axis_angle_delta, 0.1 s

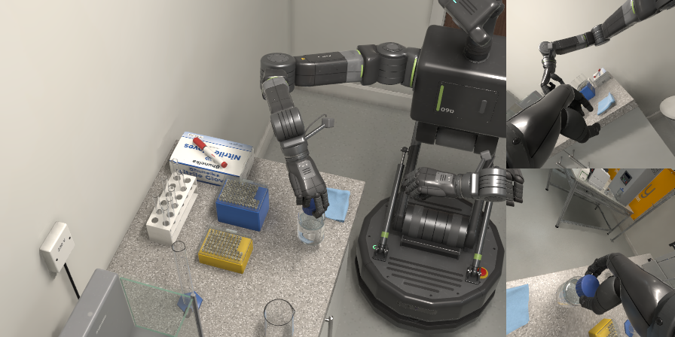R 550 -306 176, 1 0 -100, 71 70 0, 38, tips 15 18 124, 25 70 125, 7 72 125, -10 42 56, -22 42 51. L 400 -85 120, -1 -51 -86, 0 86 -51, 15, tips 15 -26 124, 15 -68 125, 7 -43 74, -10 -40 66, -22 -39 59. Camera 1657 -26 1650, -61 -24 -76, -32 95 -4

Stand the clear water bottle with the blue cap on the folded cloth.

right position: -4.7 0.4 0.3; rotation: 0.37 0.91 0.18 0.4; gripper: 2.3; thumb: 0.4 3.4 -1.0; index: -0.3 -1.7 -0.5; middle: -0.1 -1.6 -0.6; ring: 0.0 0.0 0.0; little: 0.0 0.0 0.0
left position: 0.0 0.0 0.0; gripper: 1.5; thumb: 0.0 0.0 0.0; index: 0.0 0.0 0.0; middle: 0.0 0.0 0.0; ring: 0.0 0.0 0.0; little: 0.0 0.0 0.0
